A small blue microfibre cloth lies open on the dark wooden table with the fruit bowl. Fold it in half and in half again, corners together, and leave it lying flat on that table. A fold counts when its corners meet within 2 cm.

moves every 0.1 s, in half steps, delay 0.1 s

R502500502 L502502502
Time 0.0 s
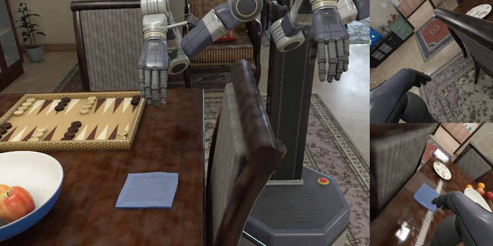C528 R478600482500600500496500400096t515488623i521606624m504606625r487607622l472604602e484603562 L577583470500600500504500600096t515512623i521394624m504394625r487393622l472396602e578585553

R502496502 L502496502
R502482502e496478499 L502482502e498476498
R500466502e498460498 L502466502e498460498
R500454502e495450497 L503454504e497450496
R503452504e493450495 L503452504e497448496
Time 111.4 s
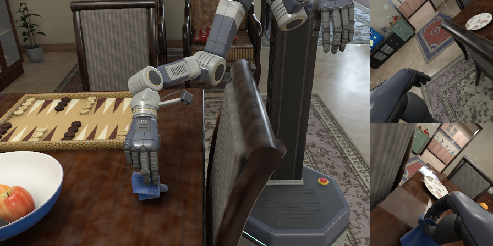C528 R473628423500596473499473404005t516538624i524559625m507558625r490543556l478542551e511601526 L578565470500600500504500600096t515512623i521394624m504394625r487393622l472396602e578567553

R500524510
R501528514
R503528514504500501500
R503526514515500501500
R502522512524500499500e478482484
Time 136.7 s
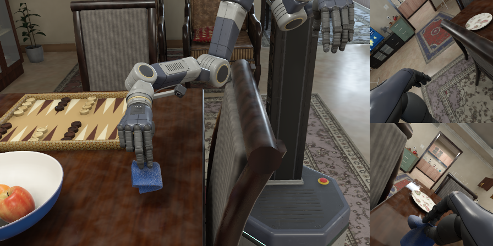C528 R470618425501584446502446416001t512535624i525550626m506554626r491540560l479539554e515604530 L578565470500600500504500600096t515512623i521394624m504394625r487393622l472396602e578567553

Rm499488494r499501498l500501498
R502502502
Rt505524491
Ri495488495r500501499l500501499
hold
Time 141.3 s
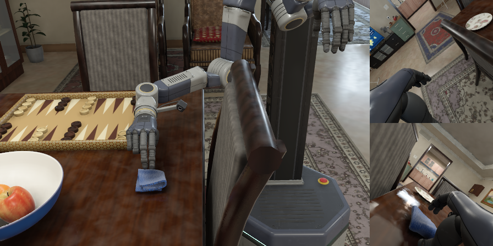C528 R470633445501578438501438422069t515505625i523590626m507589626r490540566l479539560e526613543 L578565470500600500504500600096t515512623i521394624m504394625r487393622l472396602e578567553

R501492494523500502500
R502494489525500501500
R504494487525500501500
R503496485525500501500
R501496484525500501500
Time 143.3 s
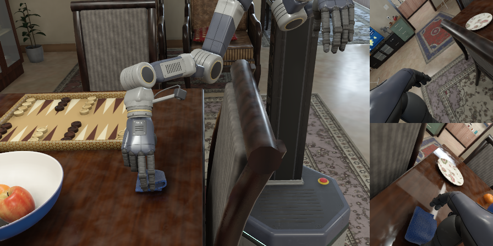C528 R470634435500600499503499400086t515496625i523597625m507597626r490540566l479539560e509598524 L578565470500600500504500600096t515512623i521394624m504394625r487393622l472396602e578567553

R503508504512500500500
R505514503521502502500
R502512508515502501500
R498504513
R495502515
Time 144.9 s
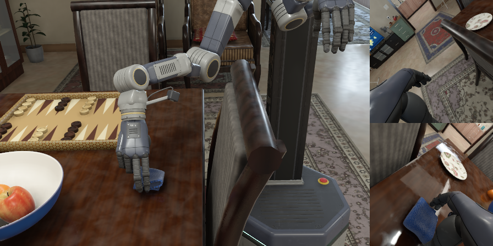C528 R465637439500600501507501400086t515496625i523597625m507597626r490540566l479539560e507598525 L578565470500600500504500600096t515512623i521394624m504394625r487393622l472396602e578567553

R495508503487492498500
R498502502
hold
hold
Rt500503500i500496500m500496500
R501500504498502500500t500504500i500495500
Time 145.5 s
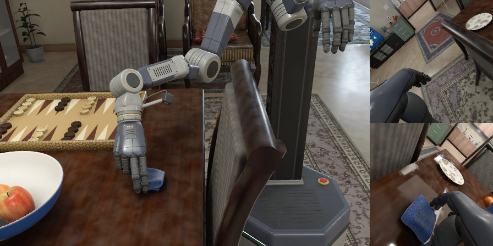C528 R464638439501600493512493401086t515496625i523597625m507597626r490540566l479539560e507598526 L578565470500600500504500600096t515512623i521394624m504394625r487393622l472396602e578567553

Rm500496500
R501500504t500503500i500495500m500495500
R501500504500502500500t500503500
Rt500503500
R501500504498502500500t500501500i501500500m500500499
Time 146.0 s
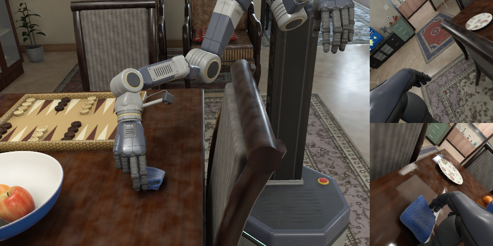C528 R464638439501600492510492401074t515501625i523590625m506590626r490540566l479539560e507599527 L578565470500600500504500600096t515512623i521394624m504394625r487393622l472396602e578567553

Ri500499500m500499500r500500499l500500499
Ri500499500
hold
Rr500500499l500500499
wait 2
R502500500i500501500m500501500
R502500498t499497500i500504500m500504500r500500501l500500501
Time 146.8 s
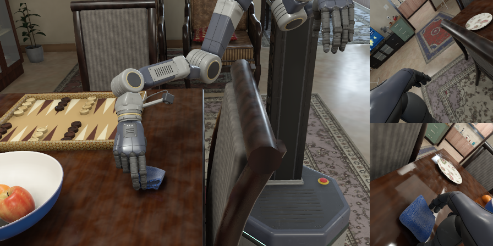C528 R464638440501600492509492401071t516503625i524589625m506589626r490540565l479540558e508599527 L578565470500600500504500600096t515512623i521394624m504394625r487393622l472396602e578567553

Rt499494500i500508500m500508500
R502498502t500493500i500508500m500508500
R502486502r500500501
R500472502
R500464502
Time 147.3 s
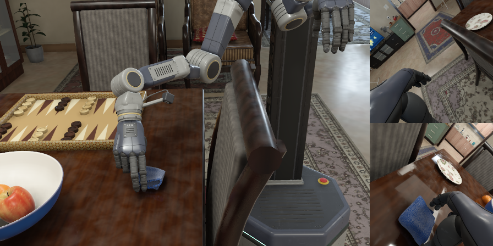C528 R464637439501600492509492401087t515495625i524598625m507597626r490540566l479540559e508599527 L578565470500600500504500600096t515512623i521394624m504394625r487393622l472396602e578567553

R503464504498502498500m500501500
R507462515487508498500
R513462532477514498500
R514472550473510499500
R512486559473504499500
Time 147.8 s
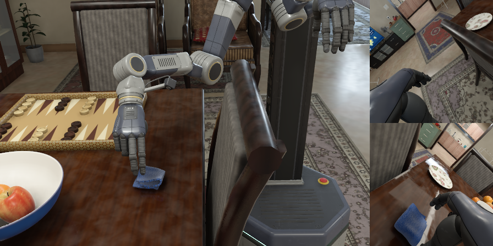C528 R465626443501598480503480402088t515495625i524598625m507598626r490540566l479540559e513605534 L578566470500600500504500600096t515512623i521394624m504394625r487393622l472396602e578567553

R507496556479500498500
R504500548485500499500
R504502528
hold
hold
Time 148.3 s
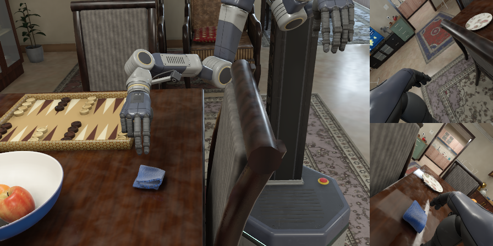C528 R467624454501594466501466406088t515495625i524598625m507598626r490540566l479540559e520610541 L578565470500600500504500600096t515512623i521394624m504394625r487393622l472396602e578567553

hold
R503500493497486505500t500495499i500506500m500506500
R505500485492470512500
R506500478489458518500t500496499
R507502474488452521500i500501500
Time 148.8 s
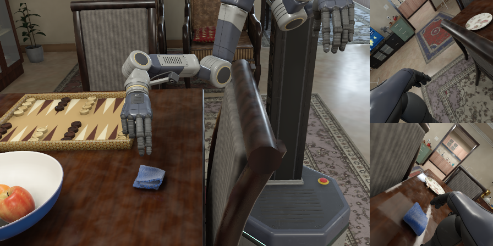C528 R467624451501593463518463409096t515490624i524604625m507604626r490540566l479540559e516608539 L578565470500600500504500600096t515512623i521394624m504394625r487393622l472396602e578567553

R507502472488448523500
R507500472488446523500
R507500472488446523500
R509500472488448523500
R509500472486448523500
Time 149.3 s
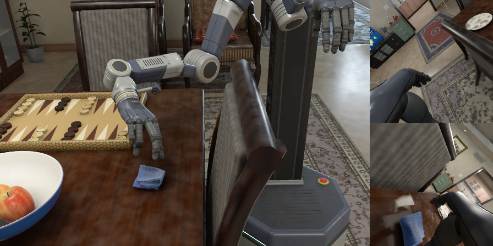C528 R468625444502589454562463431096t515490624i524604625m507604626r490540566l479540559e505600532 L578565470500600500504500600096t515512623i521394624m504394625r487393622l472396602e578567553

R507502472486448523500
R505502474490452520500
R504506479491460518500
R505518487494476511500
R504530497
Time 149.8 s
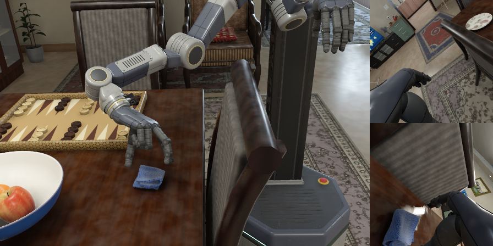C528 R470625435508584447593474473096t515490624i524604625m507604626r490540566l479540559e494580518 L578565470500600500504500600096t515512623i521394624m504394625r487393622l472396602e578567553

R503534504
R501534504
R502534502
R502528502
R503516504
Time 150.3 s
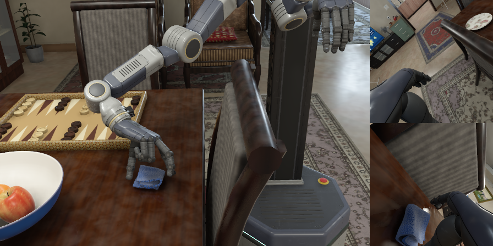C528 R470634435508584447593475474096t515490624i524604625m507604626r490540566l479540559e493577516 L578565470500600500504500600096t515512623i521394624m504394625r487393622l472396602e578567553

hold
hold
hold
Rt500511501i500492501m500492500
Rt500514501i500488501m500489500
R501500504t500513500i500489500m500489500
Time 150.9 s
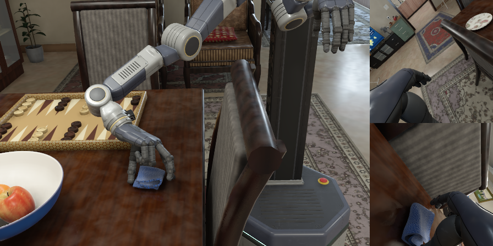C528 R470636435508584447593475474088t515496625i524599626m507600626r490540566l479540559e493576515 L578565470500600500504500600096t515512623i521394624m504394625r487393622l472396602e578567553

R499500504t500504499i500491499m500490499
Rt500503500i500498500m500495500
Rt500504500i500501500m499500500
Rt500510500i500499500m500499500r500500499
Rt500514500i500495500m500496500r500500497l500500498
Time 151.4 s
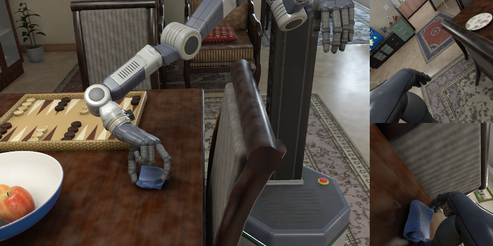C528 R470636436508584447593475474069t515506624i524590626m506590625r490540566l479540559e492575515 L578565470500600500504500600096t515512623i521394624m504394625r487393622l472396602e578567553

Rt500514499i500493500m500494499l501500497
Rt500509499m500494499r500500497
Ri500496500m500495500r500500497l501501498
Ri500497499r500500497l500500498
Rt500499501i500497500l500500498
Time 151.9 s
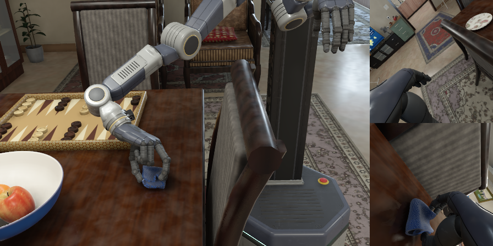C528 R470636436508584447593475474045t515522623i524582625m506582625r491540561l479540555e492575515 L578565470500600500504500600096t515512623i521394624m504394625r487393622l472396602e578567553

Rm500498500r499501499l500500499
hold
Ri500499500r500501501l500500501
Rt500498500i500501500m500501500l500500502
Rt500488501i500509501m500510501r500500502l500499502
Rt500475501i500518501m500520501r500500502l501499503
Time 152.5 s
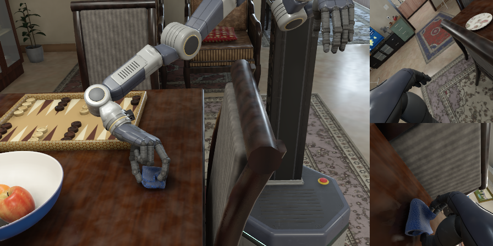C528 R470636436508584447593475474051t515517625i524583626m506583625r490541562l478540556e492575515 L578565470500600500504500600096t515512623i521394624m504394625r487393622l472396602e578567553

Rt500477500i500519500m500522500r500500502
Rt500482498r500500502l500500502
Rt500491498i500506498r500500502l500500502
Rr500500502
Ri500504499
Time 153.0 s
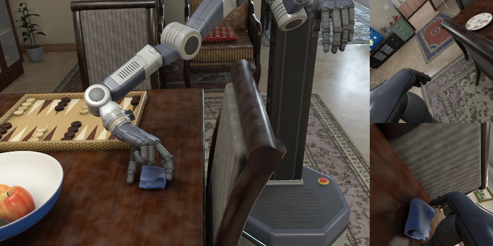C528 R470636436508584447593475474096t515491624i524600626m506604625r490541565l479539559e492575515 L578565470500600500504500600096t515512623i521394624m504394625r487393622l472396602e578567553

hold
hold
R503494504t500510501i500495500m500493500
R505486505500502500500t500515501i500489500m500488500
R505480505500504502500m500488500
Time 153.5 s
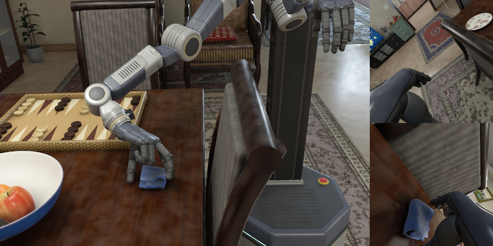C528 R470635436508584447593475474090t515495625i523599627m506600625r490541566l479539560e493576515 L578565470500600500504500600096t515512623i521394624m504394625r487393622l472396602e578567553

R505476505502506502500t500510500i500495498m500488500
R503474505504508499500t500511500i500493499m500488500
R503474504506512499500t500512500i500488500m500488500
R502480500508516498500t500511500i500488500m500488500
R500488498510520498500t500509500i500488500m500489500e503514514
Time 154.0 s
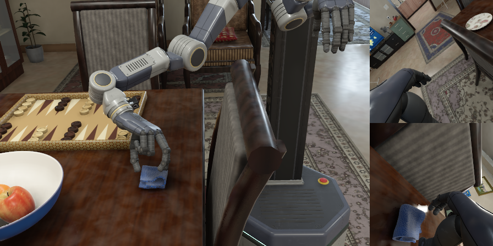C528 R470628436503587450590476463049t515516625i523581625m506579625r490541566l479539560e497587521 L578565470500600500504500600096t515512623i521394624m504394625r487393622l472396602e578567553

R497494495511522496500t500502500i500495500m500495500
R494496493513522493500t500503500i500495500m500497500
R493498493515520493500t500501500i500499500m500498500
R490498492515520493500t500506499i500497500m500496499r500500499l500500499
R490498492513520491500t500502500i500499500m500499500r500500501l500500499
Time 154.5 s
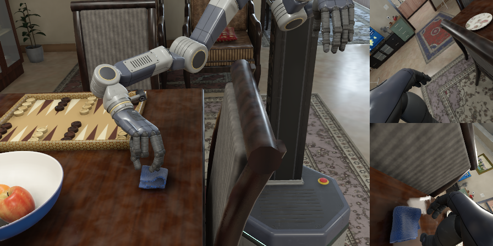C528 R468627435499592461580477445038t515520625i523574625m506572625r490541566l479539560e497588522 L578565470500600500504500600096t515512623i521394624m504394625r487393622l472396602e578567553

R493496493513520491500i500498500m500501500l501500500
R493498493513520491500t500499500l500500501
R493498493513520491500
R491500494513522491500
R493502495511520492500
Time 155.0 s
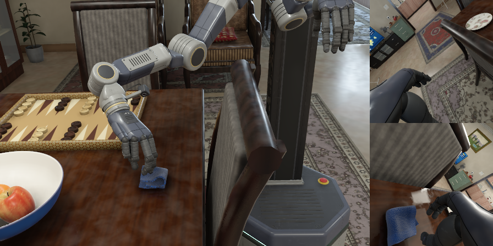C528 R465627433501596473566479428035t515522624i523572625m506572625r490541566l479539560e496585520 L578565470500600500504500600096t515512623i521394624m504394625r487393622l472396602e578567553

R496506499508516490500
R496510501507514493500
R496512501505512493500
R498514500505510493500
R500512500503508495500
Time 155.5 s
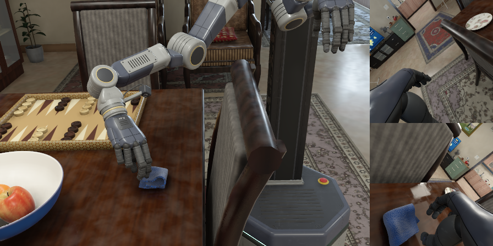C528 R464630432507598480552479417035t515522624i523572625m506572625r490541566l478539560e496584518 L578565470500600500504500600096t515512623i521394624m504394625r487393622l472396602e578567553

R500514500503506495500
R500514500503506495500
R500510502501506496500
R500506502
R500502502500502500500
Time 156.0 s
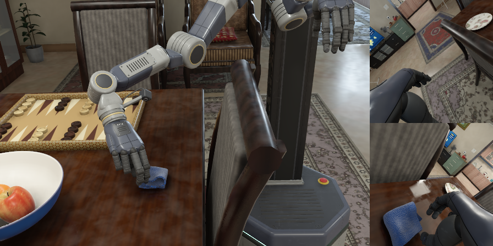C528 R464633432510598482546479414035t515522624i523572625m506572625r490541566l478539560e496583518 L578565470500600500504500600096t515512623i521394624m504394625r487393622l472396602e578567553

hold
hold
R506508501
R510516498
R512516498
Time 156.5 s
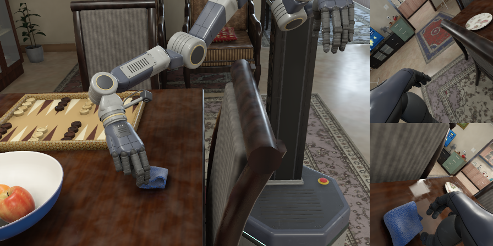C528 R464634432509598482546479414035t515522624i523572625m506572625r490541566l478539560e496583518 L578565470500600500504500600096t515512623i521394624m504394625r487393622l472396602e578567553

R510512500
R509510502
R509508502
hold
R502502502
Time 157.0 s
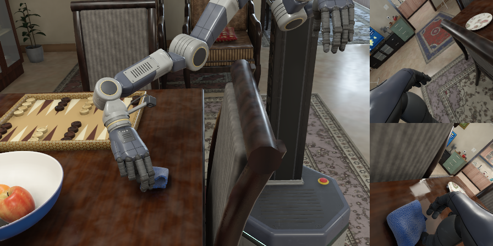C528 R466637432509598482546479414035t515522624i523572625m506572625r490541566l478539560e498585518 L578565470500600500504500600096t515512623i521394624m504394625r487393622l472396602e578567553

hold
hold
R502500502
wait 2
R503502504498500498500
R505504503495500497500
hold
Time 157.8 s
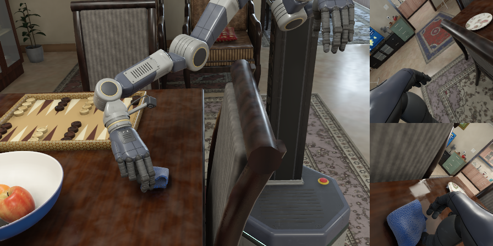C528 R466637432510598481546478414035t515522624i523572625m506572625r490541566l478539560e498585518 L578565470500600500504500600096t515512623i521394624m504394625r487393622l472396602e578567553

hold
R502500502498500500500
hold
hold
hold
R494492501502500502500t500499500
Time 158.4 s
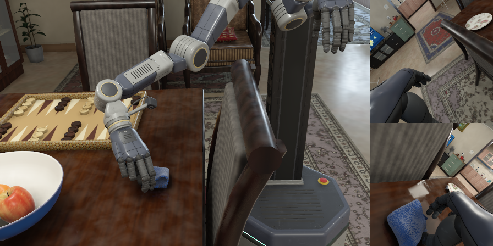C528 R467638432511597479546476414035t515522624i523572625m506572625r490541566l478539560e498586518 L578565470500600500504500600096t515512623i521394624m504394625r487393622l472396602e578567553

R490484502507500503500
R496478501
R504474499505500503500
R514480497
R522488496503500504500
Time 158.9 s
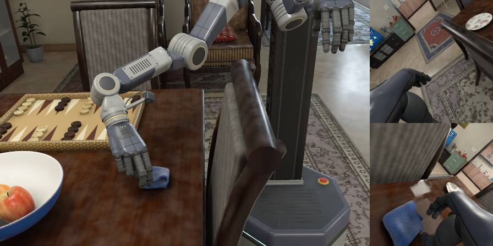C528 R466633432509598483546481413036t515521624i523572625m506572625r490541566l478539560e497585518 L578565470500600500504500600096t515512623i521394624m504394625r487393622l472396602e578567553

R516496497502500502500
hold
R502498502
hold
hold
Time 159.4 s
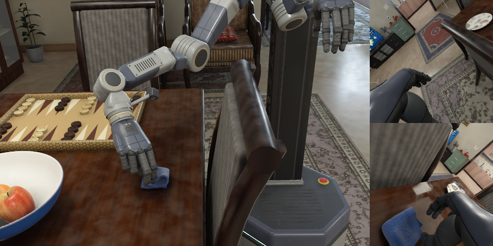C528 R468632431508598485546483413036t515521624i523572625m506572625r490541566l478539560e498586518 L578565470500600500504500600096t515512623i521394624m504394625r487393622l472396602e578567553

R505508503502500502500
R507514503505500503500
R506516501505500503500
R502516502
R500516502502500502500
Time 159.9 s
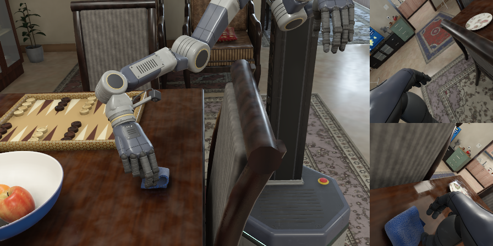C528 R469634431507599487546486413036t515521624i523572625m506572625r490541566l478539560e499586518 L578565470500600500504500600096t515512623i521394624m504394625r487393622l472396602e578567553

R502516502
hold
R502504502t500501500
hold
hold
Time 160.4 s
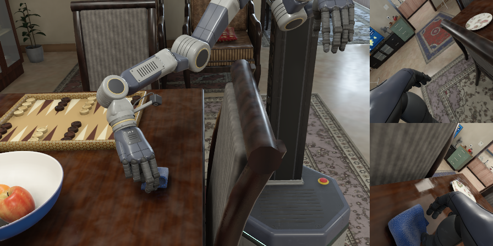C528 R469637431506599489547487412035t515522624i523572625m506572625r490541566l478539560e499586517 L578565470500600500504500600096t515512623i521394624m504394625r487393622l472396602e578567553

Rt500504500i500496500m500496500
Rt500511500i500489500m500489500
R502504500t500504500i500498500m500498500r500500499l500500499
Ri500498500m500498500
R500502502t500504500i500496500m500496500
Rt500503500i500495500m500495500l501500500
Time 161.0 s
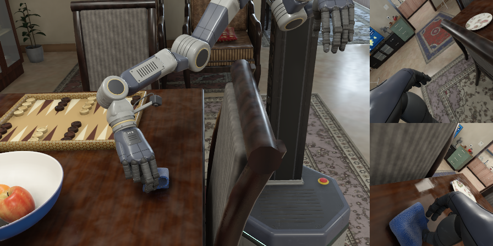C528 R469637431506599489547487412024t515528624i523566626m506567625r490541566l478539559e499585517 L578565470500600500504500600096t515512623i521394624m504394625r487393622l472396602e578567553

Rt500504500i500495500m500495500
R502504502i500498499m500498499
Rt501508498i500495498m500496498r500500499l500500499
Rt501513496i499493498m500494497r500500497l500500497
hold
Rt501507498m500497499r500500497l501500497
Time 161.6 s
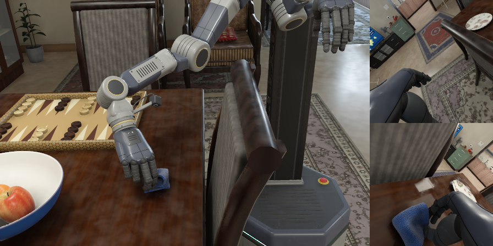C528 R468638431506599489547487412006t516537623i523558624m506558624r490541564l479539558e499585517 L578565470500600500504500600096t515512623i521394624m504394625r487393622l472396602e578567553

Rt501503499i500497499r500500497l501501498
Rt500502500i500498499m500501501l501501498
Rt500500501i500498500r499500497l500500498
Rt500498501i500499500m500502502l500500498
Rr499501499l499501499
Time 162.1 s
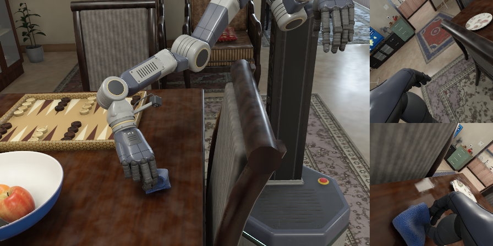C528 R469638431506599489547487412003t515539623i524558625m506556623r490540560l479540554e499585517 L578565470500600500504500600096t515512623i521394624m504394625r487393622l472396602e578567553

Rt500498501l500501501
Rt500498501i500499500r500501501l500500501
R502500500t500495501i500503500m500504500r500500502l501500502
R504498499t500489501i500509501m500510501r501498503l500500502
R504498497t500485501i500513500m500513501r500498504l500500502
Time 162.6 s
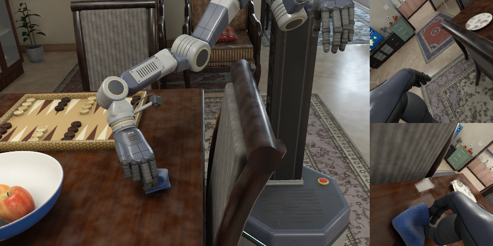C528 R469637431506599488546487412012t515534624i524561625m506561625r490541561l478540555e499585517 L578565470500600500504500600096t515512623i521394624m504394625r487393622l472396602e578567553

R504498497t500486500i500511500m500511500
R504496497t500489500m500506500r500500502l500500502
R504494499t500492500m500502500r500500502
R504490499r500501501l500500502
R504486499t500499500r500501501
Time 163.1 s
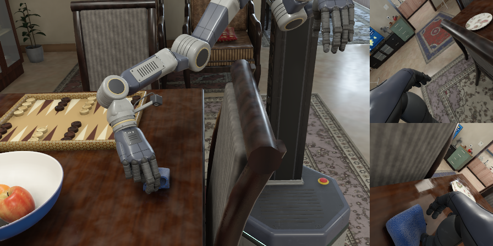C528 R469636430506599489547487412038t515519624i524572625m506572625r490539565l478540558e499585516 L578565470500600500504500600096t515512623i521394624m504394625r487393622l472396602e578567553

R498482500t500502500r500501501l501499502
R493482504t500503500
R487482505
R483482507t500502500
R483488507
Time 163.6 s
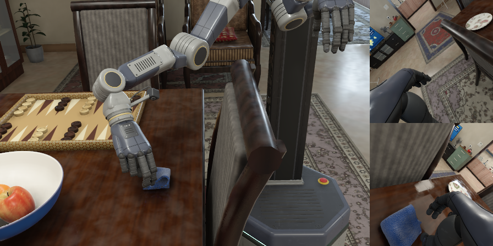C528 R467632430506599488547487412036t515521624i524572625m506572625r490540566l479539560e498583516 L578565470500600500504500600096t515512623i521394624m504394625r487393622l472396602e578567553

R485494507
hold
hold
R502500502
hold
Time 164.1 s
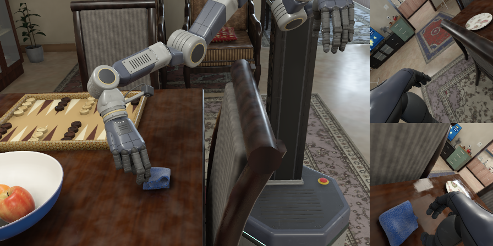C528 R464630431506599488547487412035t515522624i524572625m506572625r490540566l479539560e496581516 L578565470500600500504500600096t515512623i521394624m504394625r487393622l472396602e578567553

R502500502500502500500t500503500i500496500m500496500
R511500502508512500500t500502500i500499500m500498500
R519502502516524501500t500507499i499496500m500496499r500500498l500500498
R525502501520532500500t500499500i500499500m500499500r499500500l500499500
R527502501524538499500t500504499i500497499m500497499r500500499l500500499
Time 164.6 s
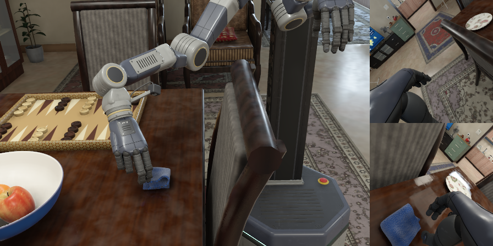C528 R467631431505600498532496405027t515526624i523568625m506568625r490540565l479539559e499586517 L578565470500600500504500600096t515512623i521394624m504394625r487393622l472396602e578567553

R524506499522536500500t500500501i500499500m500500501r500500501l500500501
R520512500518528498500t500503500i500498500m500499500
R513518502510516500500t501507499i500496500m500497499r500501498l500500498
R505520503t500499500i500501500m500501500r500500501l501500500
R503520504500500500500m500501500r500500501
